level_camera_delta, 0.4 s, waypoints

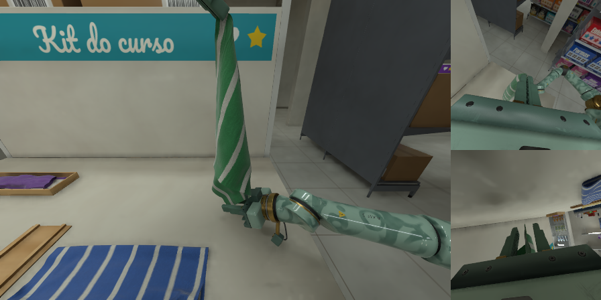R 13 354 348, -77 41 49, -53 0 -85, 30. L -10 -101 339, 77 58 29, 35 0 -94, 2. Base. Head 0 26. Camera 1220, 0 44 90, 100 0 0

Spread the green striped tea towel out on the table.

R500500500500500500481 L500500500500500500498 B500500500 E500501
